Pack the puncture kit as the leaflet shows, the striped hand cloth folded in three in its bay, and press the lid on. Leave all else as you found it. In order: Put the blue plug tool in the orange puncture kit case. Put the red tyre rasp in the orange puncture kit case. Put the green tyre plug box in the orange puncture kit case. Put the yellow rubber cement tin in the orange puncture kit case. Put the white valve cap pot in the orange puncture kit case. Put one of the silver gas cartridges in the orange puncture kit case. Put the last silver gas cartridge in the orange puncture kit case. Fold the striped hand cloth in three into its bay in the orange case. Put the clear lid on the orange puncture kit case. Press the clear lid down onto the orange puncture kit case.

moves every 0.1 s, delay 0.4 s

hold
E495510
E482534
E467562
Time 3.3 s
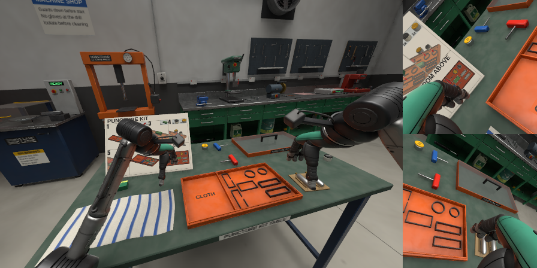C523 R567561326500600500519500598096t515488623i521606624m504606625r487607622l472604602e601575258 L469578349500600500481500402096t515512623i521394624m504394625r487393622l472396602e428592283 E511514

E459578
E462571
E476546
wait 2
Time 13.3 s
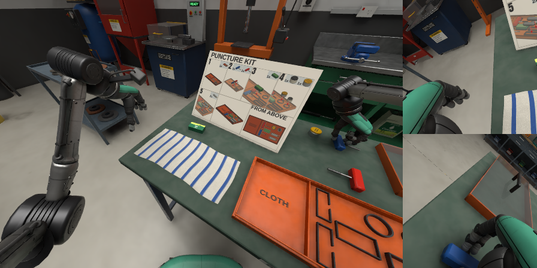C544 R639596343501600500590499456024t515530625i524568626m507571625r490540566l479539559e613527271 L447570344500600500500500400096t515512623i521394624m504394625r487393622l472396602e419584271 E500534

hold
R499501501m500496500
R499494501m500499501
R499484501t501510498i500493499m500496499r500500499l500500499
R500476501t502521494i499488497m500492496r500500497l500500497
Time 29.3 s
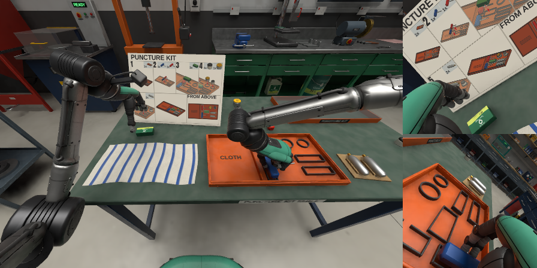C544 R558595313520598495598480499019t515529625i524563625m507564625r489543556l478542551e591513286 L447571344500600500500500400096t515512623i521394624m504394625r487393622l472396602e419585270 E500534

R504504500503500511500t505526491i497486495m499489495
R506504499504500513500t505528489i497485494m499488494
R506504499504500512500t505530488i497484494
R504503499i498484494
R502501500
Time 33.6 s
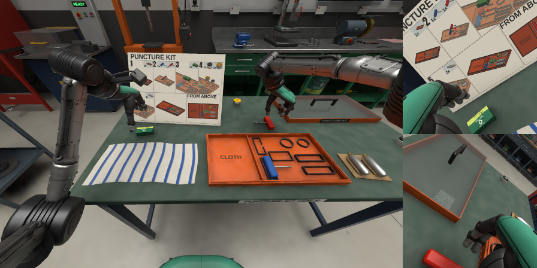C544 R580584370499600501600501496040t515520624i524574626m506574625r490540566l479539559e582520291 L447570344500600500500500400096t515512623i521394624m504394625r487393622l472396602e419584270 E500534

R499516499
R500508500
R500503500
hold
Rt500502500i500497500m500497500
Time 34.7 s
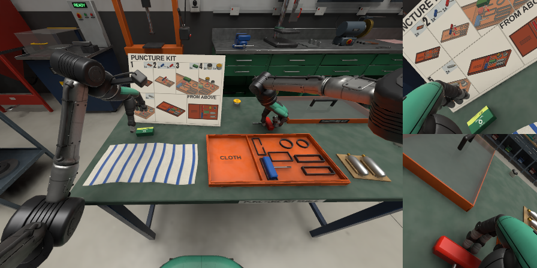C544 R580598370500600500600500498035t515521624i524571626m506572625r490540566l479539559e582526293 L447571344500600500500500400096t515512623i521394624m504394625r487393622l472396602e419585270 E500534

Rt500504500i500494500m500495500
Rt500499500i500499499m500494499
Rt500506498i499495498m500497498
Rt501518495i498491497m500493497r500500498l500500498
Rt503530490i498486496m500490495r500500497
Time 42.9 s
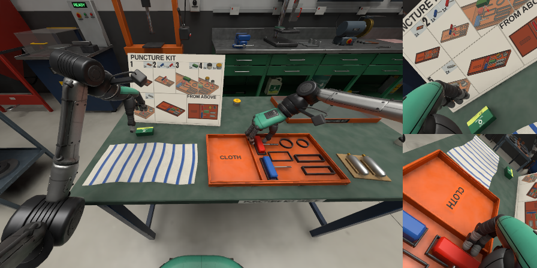C544 R558597342500600500400500499033t515521624i523570626m506568624r490540561l478540555e613532271 L446570344500600500500500400096t515512623i521394624m504394625r487393622l472396602e419585271 E500534

R477470512500518500500m500497499r500500502e496487503 L487452535501498500500
R465482518500528500500l500500502e492485507 L487451535501498500500
R458489522500533500500r500500501e488483510 L486450534501497500500
R457491522500533500500e484481513 L485449533
R463494519501529500500e482479513 L484449532501497500500
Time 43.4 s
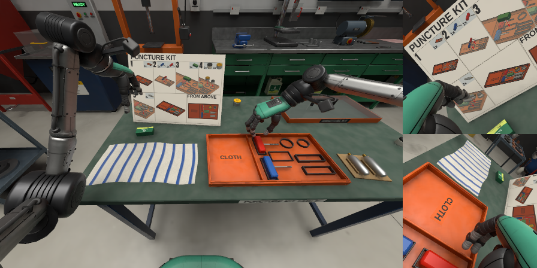C544 R555584342500600500400500504034t515523624i524570626m506573626r490540564l479539558e613527270 L442556354500600499502499400096t515512623i521394624m504394625r487393622l472396602e420572282 E500534

R472496515501522500500 L481453527501497500500
R484496508502512501500 L474474502502495501500
L470503476502494501500
R499499500501501500500 L474524461501494500500
L482533457500495500500
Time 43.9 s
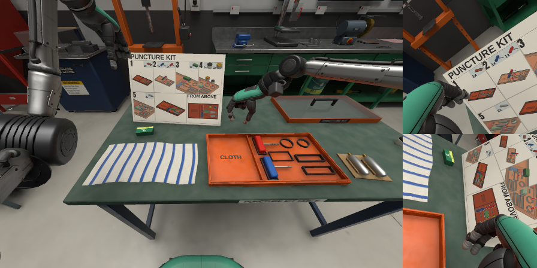C544 R535578353501600498417501555032t515523624i524570626m506571625r490540566l479539560e606518276 L435530373500600499506498400096t515512623i521394624m504394625r487393622l472396602e425543294 E500534

L488533463e473541479
R500500500 L492525473499498500500e474526480
L496515485e484512488
hold
hold
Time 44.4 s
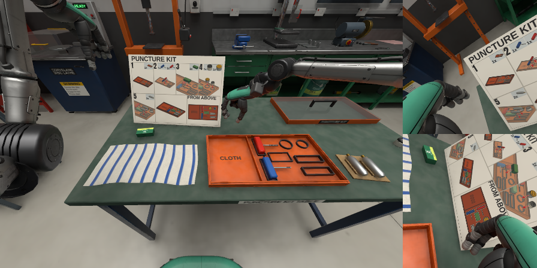C544 R531578356500600500423500564032t515523624i524570626m506571625r490540566l479539560e604516278 L422532362500600501516501401096t515512623i521394624m504394625r487393622l472396602e416551289 E500534

hold
hold
hold
B500500504
B500501517
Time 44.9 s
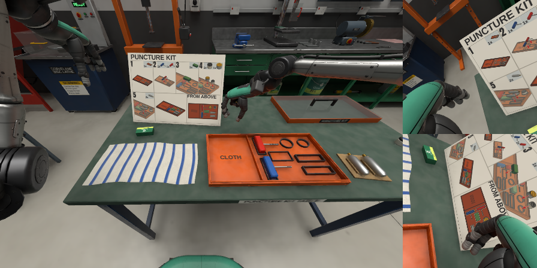C544 R531577355500600500423500564032t515523624i524570626m506571625r490540566l479539560e604516277 L420538355500600500517500402096t515512623i521394624m504394625r487393622l472396602e409557283 E500534

B500501536
B500502551
B499502559
L499500499 B499502561
B499501555
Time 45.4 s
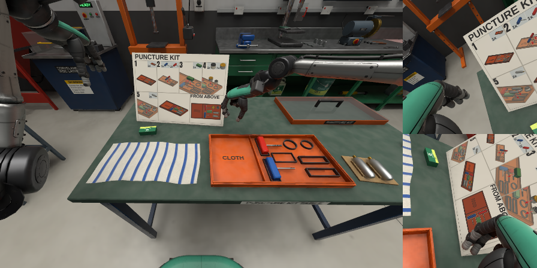C544 R531577355500600500423500564032t515523624i524570626m506571625r490540566l479539560e604516276 L420538355500600500517500402096t515512623i521394624m504394625r487393622l472396602e409557285 E500534

B500501542
B500501525
hold
hold
hold
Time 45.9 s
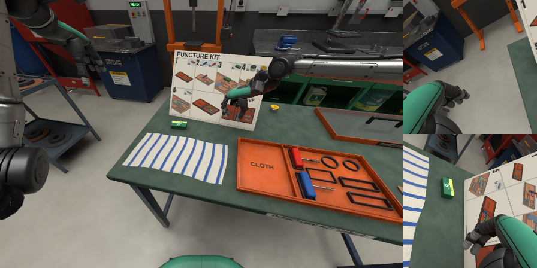C544 R531577355500600500423500564032t515523624i524570626m506571625r490540566l479539560e605516276 L420538355500600500517500402096t515512623i521394624m504394625r487393622l472396602e410557285 E500534

hold
hold
R487502504500508500500t500499500i500501500m500501500
R473505508500516500500t500498500i500503500m500502500
R459506513500524500500t500497500m500503500
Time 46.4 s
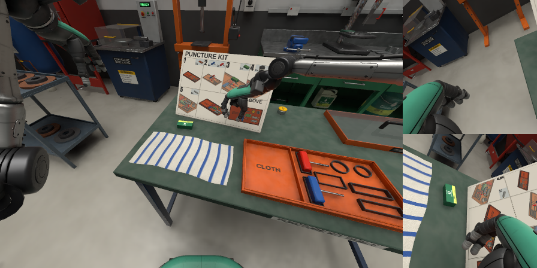C544 R531577355500600500423500564032t515523624i524570626m506571625r490540566l479539560e603516277 L420538355500600500517500402096t515512623i521394624m504394625r487393622l472396602e409557283 E500534

R451505517500530500500m500502500
R445506519501533499500t500496500i500503500m500503500
R443507519501534499500t500498500m500502500
R444507518501534500500t500496500i500504500m500504500e429508521
R447505516501533500500t500498500i500502500m500502500e435524518
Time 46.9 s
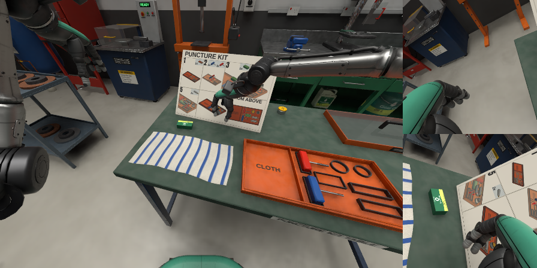C544 R518579359500600499443501582037t515521624i524573626m506573625r490540566l479539560e595511282 L420538355500600500517500402096t515512623i521394624m504394625r487393622l472396602e409557283 E500534

R455505513501528500500t500497500i500503500m500503500e444531512
R465506510501521500500e454531507
R481502506501512500500t500498500e473518502
hold
hold
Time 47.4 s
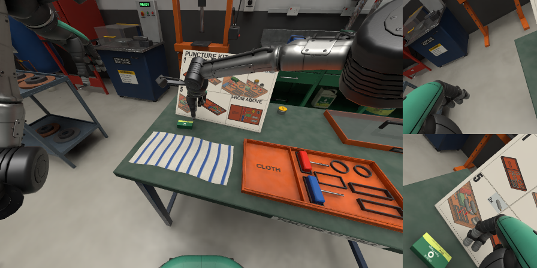C544 R490582369500600499499501600045t515517624i524577626m506577625r490540566l479539560e560510293 L420537354500600500517500402096t515512623i521394624m504394625r487393622l472396602e409556283 E500534

hold
R499510497501500500500e504507501
R498520495e504515503
R498525495
R500524498
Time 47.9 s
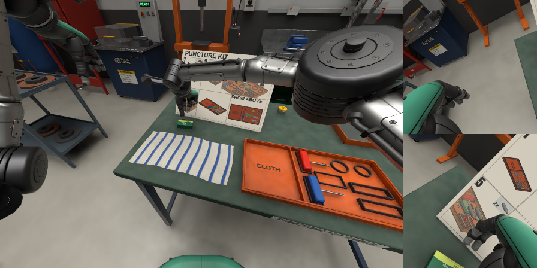C544 R483584371500600499514501599049t515515624i524578626m506579625r490540566l479539560e547519295 L420537354500600500517500402096t515512623i521394624m504394625r487393622l472396602e408557283 E500534

R500520500
R500515501
R500508501
hold
hold
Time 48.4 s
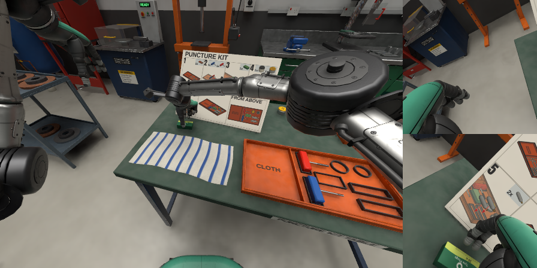C544 R483595369500600500514500599049t515515624i524578626m506579625r490540566l479539560e548525296 L420538355500600500517500402096t515512623i521394624m504394625r487393622l472396602e408557283 E500534

Rt500504500i500496500m500497500
Rt500506500i500494500m500495500
Ri500494500m500495500
Rt500505500i500493500m500495500
Rt500504500i500493500m500495500
Rt500504500i500493500m500495500
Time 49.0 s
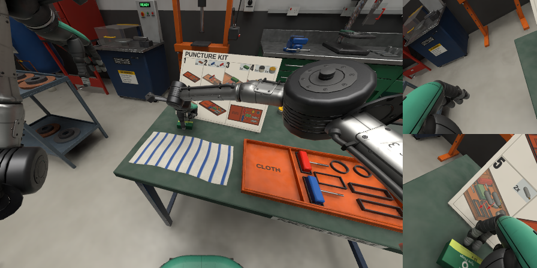C544 R483598370500600500514500599045t515517625i524576626m506577625r490540566l479539560e547528297 L420538355500600500517500402096t515512623i521394624m504394625r487393622l472396602e408557283 E500534

Rt500501500i500498499m500495500
Rt500500499m500495500
Rt500502499i499497499m500499500
Rt501514497i499491498m500496498r500500499l500500499
Rt502526493i498487497m500492496r500500497l500500497
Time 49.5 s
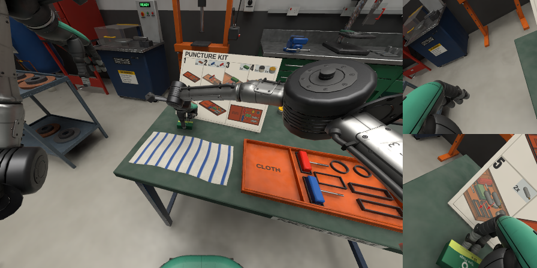C544 R483598370500600500514500599032t515522625i524568626m506569625r490540566l479539560e547527297 L420538355500600500517500402096t515512623i521394624m504394625r487393622l472396602e408557283 E500534

Rt503533490i498484496m499487495l501500497
Rt504531490i498484495r500500497
Rm499487495r500500497l501501497
hold
Rr500500497l500500498
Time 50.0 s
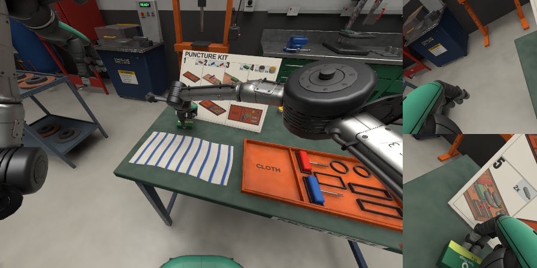C544 R483598370500600500514500599029t514523624i524566625m507567625r490540564l478539558e547527297 L420538355500600500517500402096t515512623i521394624m504394625r487393622l472396602e408557283 E500534

R499500500r500500497l500500498
hold
hold
Rr500501498l500501498
hold
R500495499
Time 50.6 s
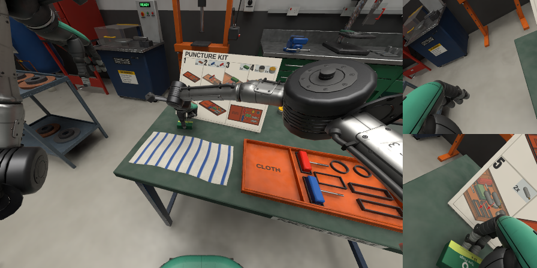C544 R482598370500600500514500599028t514524624i525566626m506567625r490540559l479540554e547528297 L420538355500600500517500402096t515512623i521394624m504394625r487393622l472396602e408557283 E500534

R499486498r499501499l500501499
R499479498
R499476499
R500476500r500502499
R501477500
R501483499
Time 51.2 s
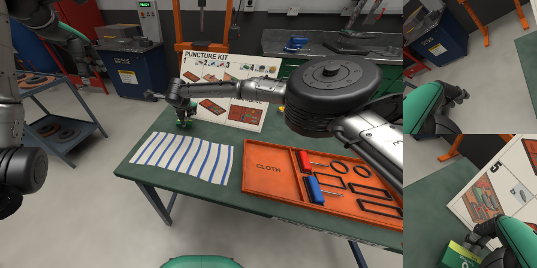C544 R482594369500600500514500599028t514524624i525566626m506567625r490541556l478541551e547526296 L420538355500600500517500402096t515512623i521394624m504394625r487393622l472396602e408557283 E500534

hold
R500498500
hold
hold
R495500486500497500500
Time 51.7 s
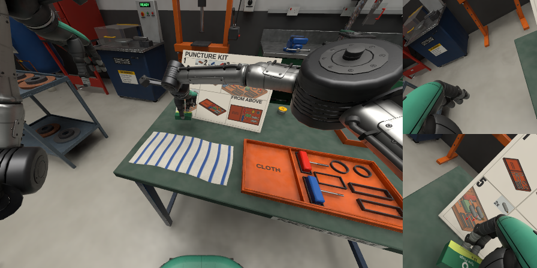C544 R482583369500600500514500599028t514524624i525566626m506567625r490543555l478542551e549521296 L420538355500600500517500402096t515512623i521394624m504394625r487393622l472396602e408557283 E500534

R491499471500494500500
R488496459500492500500
R486494452500491500500e513484497
R483496447500490500500e509483496
R481498445499489500500
R482501443499489500500
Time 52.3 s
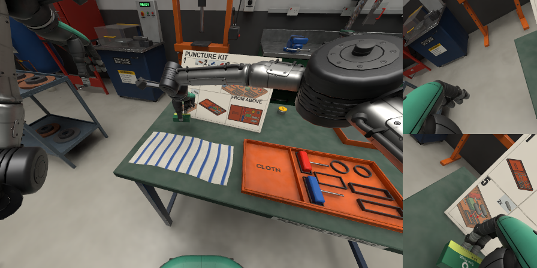C544 R480584363500600500510500599028t514524624i525566626m506567625r490543555l478542551e551520296 L420538355500600500517500402096t515512623i521394624m504394625r487393622l472396602e408557283 E500534

R483501443499490500500e499491498
R484501442499490500500e496491497
R485501443499490499500e492492497
R487501452499491499500e492495498
R488500465499493500500e492498499
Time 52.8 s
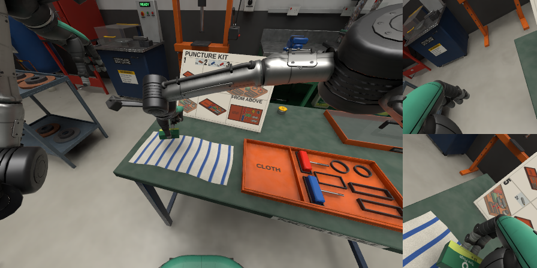C544 R471582336499600501492499600028t514524624i525566626m506567625r490543555l478542551e556513294 L420538355500600500517500402096t515512623i521394624m504394625r487393622l472396602e409557283 E500534

R493499481499496500500t506530490i497483495e495498499
hold
hold
R500499500500500500500
hold
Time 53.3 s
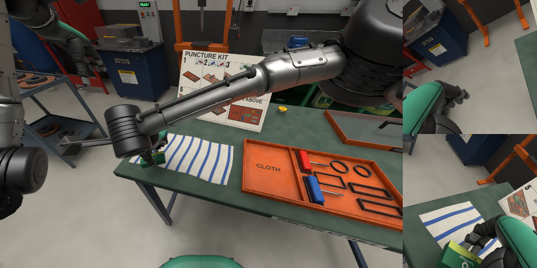C544 R464583310500600500475500597028t514524624i525566626m506567625r490543555l478542551e552510293 L420538355500600500517500402096t515512623i521394624m504394625r487393622l472396602e409557283 E500534

B501494496
Rt502530490 B502485488
B503474479
B503464470
R505499501 B504455462
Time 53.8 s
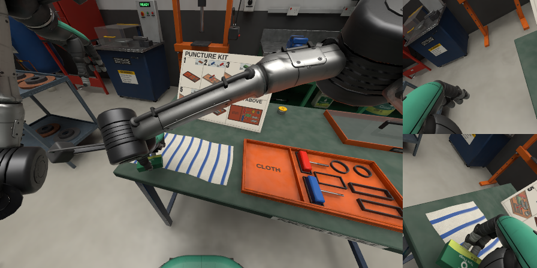C544 R463582308500600500474500597028t516524624i524567626m506567625r490543555l478542551e552509293 L420538355500600500517500402096t515512623i521394624m504394625r487393622l472396602e408557283 E500534

B505447455
B505441450
B505436446
B505433443
B505432443
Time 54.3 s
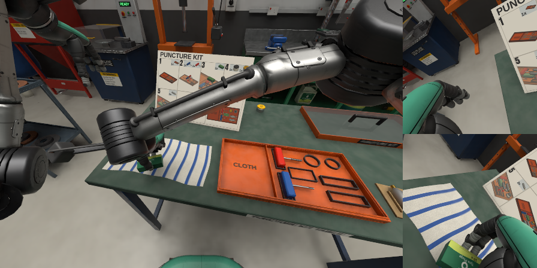C544 R463583308500600500474500597028t515524624i524566626m506567625r490543555l478542551e552509293 L420538355500600500517500402096t515512623i521394624m504394625r487393622l472396602e409557283 E500534

B504433444
B505436446
B505441450
B505447455
B504455462
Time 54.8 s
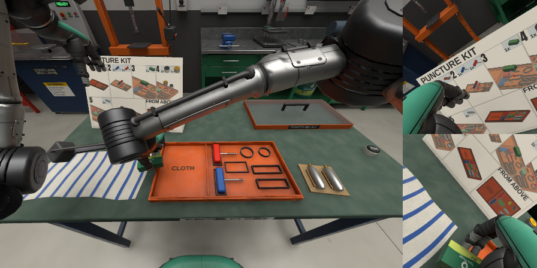C544 R463583308500600500474500597028t515524624i524566626m506567625r490543555l478542551e552509293 L420538355500600500517500402096t515512623i521394624m504394625r487393622l472396602e408557283 E500534

B503464469
B502474478
B502484487
hold
hold
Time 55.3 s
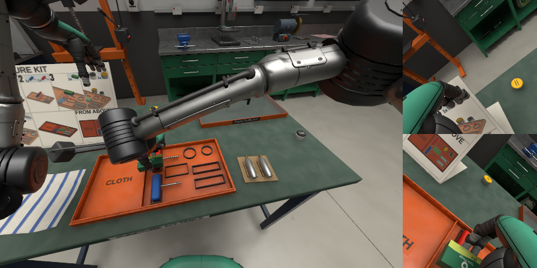C544 R463582308499600500474500597028t515524624i524566626m506567625r490543555l478542551e551509293 L420538355499600500517500402096t515512623i521394624m504394625r487393622l472396602e408557283 E500534

hold
Rt502530490
hold
hold
hold
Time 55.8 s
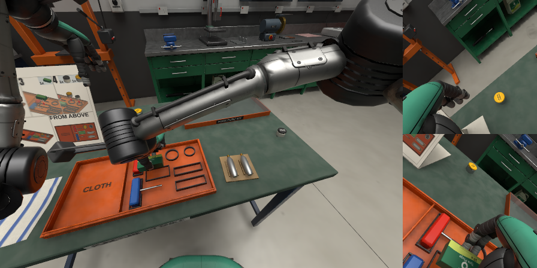C544 R463582308500600500474500597028t515524624i524566626m506567625r490543555l478542551e552509293 L420538355500600500517500402096t515512623i521394624m504394625r487393622l472396602e408557283 E500534

hold
R504510502500502501500
R508520503500504502500
R507525503500504502500
R503523502
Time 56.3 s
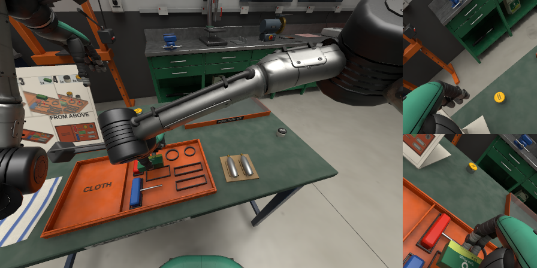C544 R463582308500600500474500597028t514524624i524566626m506567625r490543555l478542551e552509293 L420538355500600500517500402096t515512623i521394624m504394625r487393622l472396602e408557283 E500534

R500515501
hold
hold
hold
hold
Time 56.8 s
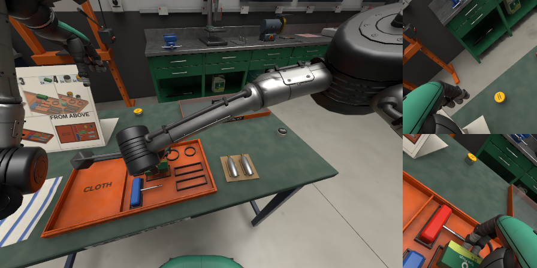C544 R466592309498600500479500598028t514524624i524566626m506567625r490543555l478542551e552514295 L420538355500600500517500402096t515512623i521394624m504394625r487393622l472396602e408557283 E500534

hold
hold
R501500500
hold
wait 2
R500500499495500502500
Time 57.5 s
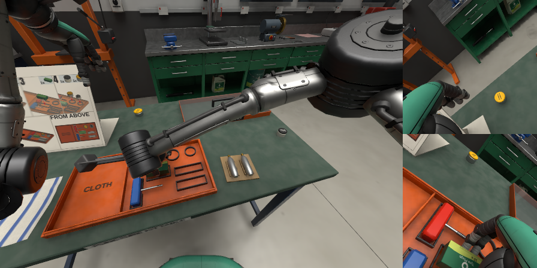C544 R465593309498600500479500598028t514524624i524566626m506567625r490543555l478542551e552515295 L420538355500600500517500402096t515512623i521394624m504394625r487393622l472396602e409557283 E500534

R500500498491500503500e508503501
R501501499490500502500
R500502500492499502500
R499502500495500502500
R500501500
R501501502500500500500
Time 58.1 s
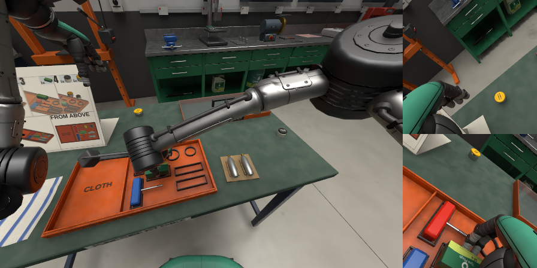C544 R466594309496600493479506598028t514524624i524566626m506567625r490543555l478542551e554516295 L420538355500600500517500402096t515512623i521394624m504394625r487393622l472396602e409557283 E500534

R502501503
R502500503
R502500502501500500500
R501502499504500499500
R500503497508500498500
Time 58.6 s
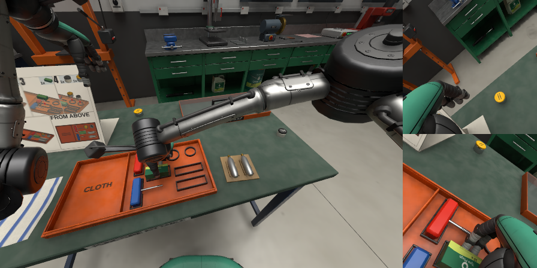C544 R466595309494599485478513597028t514524624i524566626m506567625r490543555l478542551e556518296 L420538355500600500517500402096t515512623i521394624m504394625r487393622l472396602e408557283 E500534

R499504496509500498500
R499504495508500498500
R499503496
hold
R500501499500500500500
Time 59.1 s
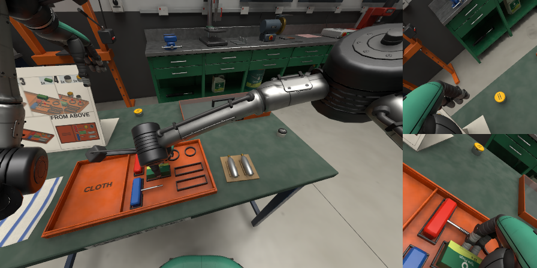C544 R466596309495599491478507597028t514524624i524566626m506567625r490543555l478542551e555518296 L420538355500600500517500402096t515512623i521394624m504394625r487393622l472396602e409557283 E500534

hold
hold
Lr500502500
Li501500500m501500500r500520501l501508504
Li502500500m502500500r501552487l503537506
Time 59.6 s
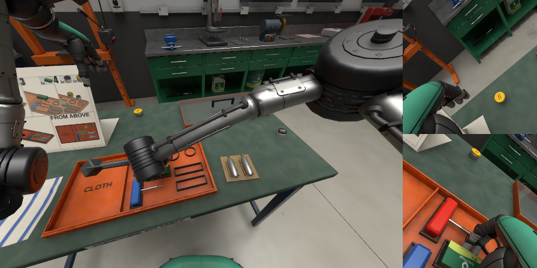C544 R466597309496600499478500598028t514524624i524566626m506567625r490543555l478542551e552517295 L420538355500600500517500402096t515512623i521394624m504394625r487393622l472396602e408557283 E500534

Li502500500r502562457l507561486
Lr502541447l506553460
Lr502514461l505526456
Lr501501488l501504474
Lr500500498l500500492
Rt503523494i498487496m500490496 Lr500500498
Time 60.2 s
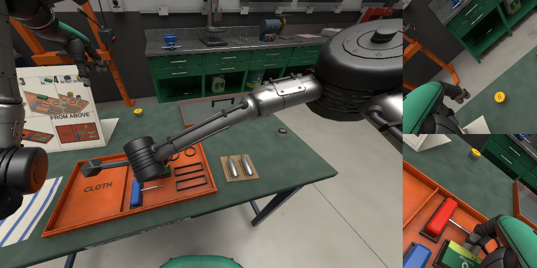C544 R466597309497600499478500598028t514524624i524566626m506567625r490543555l478542551e552517295 L420538355500600500517500402096t515512623i523395624m506394625r488446607l474435607e408557283 E500534

Rt501508499i499496499m500497499 Lr500500498l500500498
Rt500499500i500501500m500501500 Lr500500498
Rt500499500i500501500m500501500 Lr500500498l500500498
Rt500499500i500502500m500502500 Ll500500498
Rt500498500i500502500m500502500
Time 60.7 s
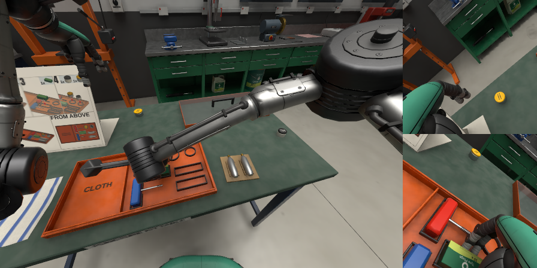C544 R466597309497600499478500598029t514523624i524566626m506567625r490543555l478542551e552517295 L420538355500600500517500402096t515512623i523394624m506394625r490460568l479462563e408557283 E500534

Rt500495499i500507499m500506500r500499501l500499501
Rt501495500i500507500m500508501r500499502
Rt501498500i500505500m500509501r500498506l501498505
Rm500502500r500499504l501499504
R500497500m500499500r500498506l501499506 L501502499t500497501i501506501m500503500
R500487501t500501500r500499505e501490498 L503513497500498500500t500495501m500505500e491507492
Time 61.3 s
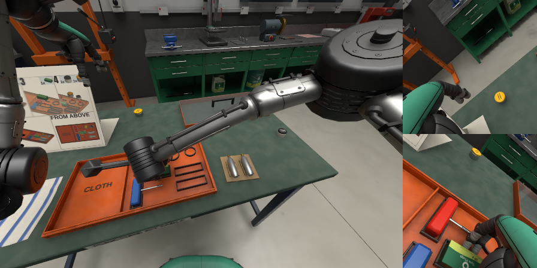C544 R466597308497600499478501598036t514520624i524571626m506570625r490543556l478542551e552517295 L420538355500600500517500402096t515512623i523394624m506394625r490460566l479461560e408557283 E500534

R501475501l500499504 L505527496500497500500t500493501i500508501m500507500e482512483
R506466503500499500500r500500502l500500502 L506543501500495500500t500490501i500510500m500511500e479515477
R515465507500498500500r500500501l500500501 L506552509500494500500t500487500i500512500m500512500e488519480
R534478513500496500500 L504553523500494500500t500488500i500511500m500512500
R551492520500494499500 L500548536500495500500t500490500i500505500m500511500
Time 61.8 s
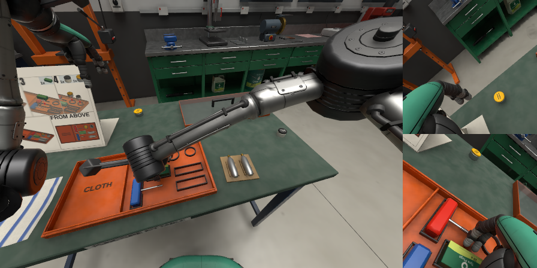C544 R466595308497600499478501598044t515518624i524576626m506576625r490540564l479539558e552515295 L421540354500600500518500402096t515510624i524400625m506396625r490460566l479461560e407558282 E500534

R559499522500493499500e562502487 L499541546500495500500t500495500i500505500m500505500
R559501521500492500500e561504481 L498535552501496500500t500496500m501504500
R556500519500492500500e559505476 L496529555501497500500t500491500i500505500m500504500r500500499l500499498
R555500518500493499500e554508473 L496525555501497500500t500499500i500501500m500502500r500499500l500500499
R556500520500493499500e549510470 L497521547501497501500t500493499i500504499m500504499
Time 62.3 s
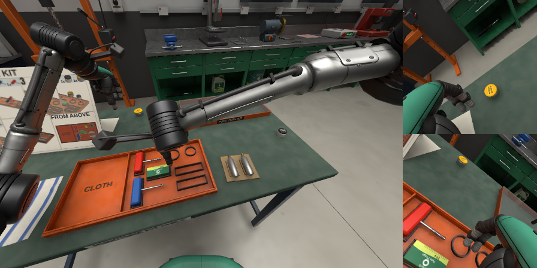C544 R479582314497600499473500596043t515518624i524576626m506576625r490540566l479539560e570509292 L423565363500600499528500404064t515493625i524415626m506414625r490460566l479461560e404566275 E500534

R557500523500493500500e545510467 L498515536502498501500t500503500i500499500m500499500r500500501
R558499524500493500500 L498507519
R557499523500492499500 L499501506
R556499522500492499500
R555501521500492499500
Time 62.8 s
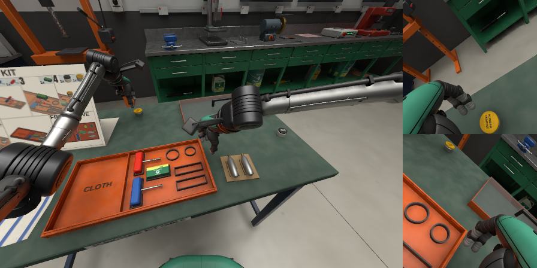C544 R510582325498600499459500591043t515518624i524576626m506576625r490540566l479539560e601513279 L421582390500600498534498406052t515486624i524419625m506419625r490459566l478461559e418559287 E500534

R555503521500493499500
R555503522500493499500
R556503521501492499500e510508487
R558502519501492499500e507507488
R559501519501492499500e504508494
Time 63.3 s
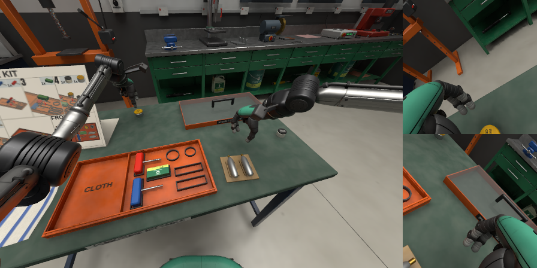C544 R540583337498600498447500585043t515518624i524576626m506576625r490540566l479539560e618521263 L420584395500600500535500406055t515488625i524418626m506418625r490460566l478461559e422556290 E500534

R558501520500492500500e501507499
R552501519500493500500e498505505
R541502515500495499500e497504506
R523501508501497499500e498502505
R507500503
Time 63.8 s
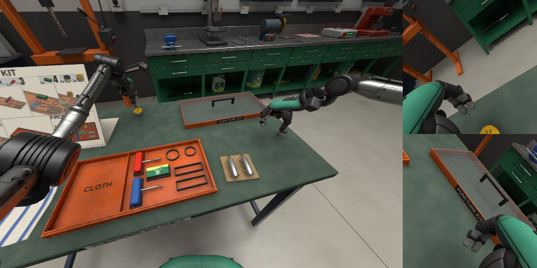C544 R571584348499600499436501577043t515518624i524576626m506576625r490540566l479539560e622526255 L420583395500600500535500406055t515488625i524418626m506418625r490460566l478461559e421556290 E500534

R500499500
hold
hold
hold
L501500500
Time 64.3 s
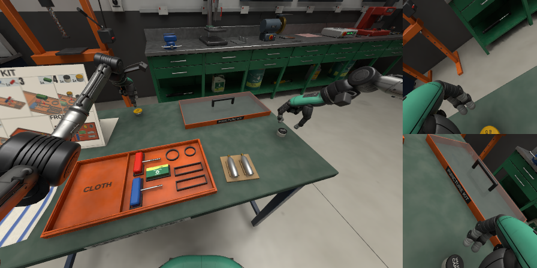C544 R588585354499600499430500571043t515518624i524576626m506576625r490540566l479539560e621527258 L420583395500600500535500406055t515488625i524418626m506418625r490460566l478461559e421556290 E500534

hold
hold
hold
L498510498
L496521497
L497526497
